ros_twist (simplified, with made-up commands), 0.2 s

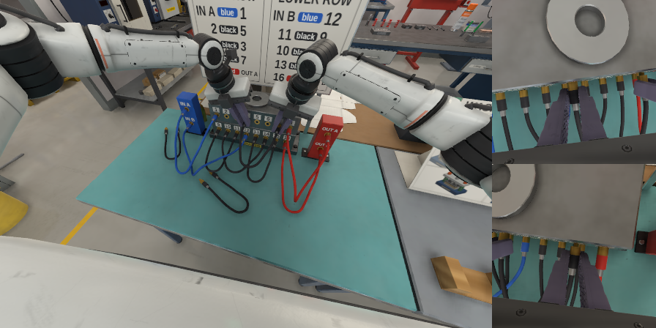R 605 -18 992, 30 17 -94, -11 -97 -21, 15. L 623 104 992, 27 -28 -92, -11 -96 26, 15. Base. Head 10 52. Camera 144 13 1367, 61 11 -79, 17 -98 0

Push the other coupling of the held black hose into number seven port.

right_twist: {linear: {x: 0.011, y: -0.001, z: 0.000}, angular: {x: 0.00, y: 0.00, z: 0.00}}
right_gripper: {position: 0.000}
left_twist: {linear: {x: 0.000, y: 0.000, z: 0.000}, angular: {x: 0.00, y: 0.00, z: 0.00}}
left_gripper: {position: 0.000}
cmd_vel: {linear: {x: 0.000, y: 0.000}, angular: {z: 0.00}}
head: {pan: 0.00, tilt: 0.00}
